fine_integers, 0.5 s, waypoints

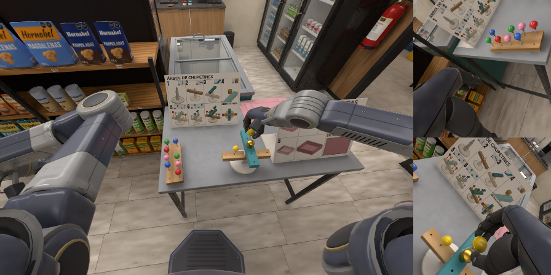R 472 -169 1087, 3 -1 -100, 93 37 3, 23, tips 15 28 124, 24 66 125, 6 66 125, -9 41 63, -21 39 57. L 335 438 1022, -1 0 -100, -84 55 1, 96, tips 15 12 123, 21 -106 124, 4 -106 125, -13 -107 122, -28 -104 102. Base. Head 0 52. Camera 109 0 1520, 61 0 -79, 0 -100 0
47181,-16881,108650,17421,25737,119,2328,1496,2751,12405,2381,6578,12527,636,6581,12534,-949,4080,6267,-2107,3930,5677,33474,43766,102238,14877,-27613,-53,9600,1506,1199,12309,2111,-10568,12423,401,-10621,12530,-1255,-10690,12154,-2815,-10437,10222,0,0,0,6,9083

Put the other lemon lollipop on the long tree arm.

48779,-24240,102406,17871,25434,101,1997,1509,2949,12350,2348,6509,12454,636,6483,12434,-955,4094,6253,-2056,3922,5731,33463,43736,102287,14880,-27608,-42,9600,1501,1197,12309,2112,-10566,12424,401,-10620,12530,-1257,-10690,12154,-2817,-10436,10223,3,-3,1,5,9078
